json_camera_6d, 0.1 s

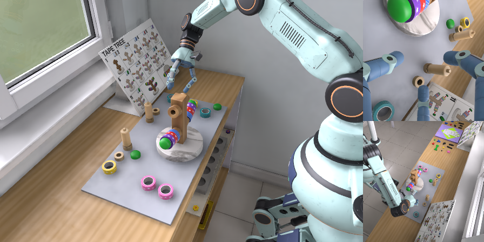R -21 -134 1048, -26 96 -5, -95 -27 -14, 62, tips 0 -39 147, 34 20 147, -34 19 146. Base. Camera 708, -1 -78 -63
{"arm": {"position": [-0.021, -0.134, 1.048], "rotation": [0.150, -0.011, -0.989, -0.953, -0.267, -0.142], "gripper": 0.062, "thumb": [0.000, -0.039, 0.147], "index": [0.034, 0.020, 0.147], "middle": [-0.034, 0.019, 0.146]}, "base": [0.000, 0.000, 0.000]}

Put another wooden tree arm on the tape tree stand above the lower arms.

{"arm": {"position": [-0.051, -0.132, 1.046], "rotation": [0.116, 0.138, -0.984, -0.970, -0.198, -0.142], "gripper": 0.062, "thumb": [0.000, -0.039, 0.146], "index": [0.034, 0.020, 0.147], "middle": [-0.034, 0.020, 0.146]}, "base": [0.000, 0.000, 0.000]}
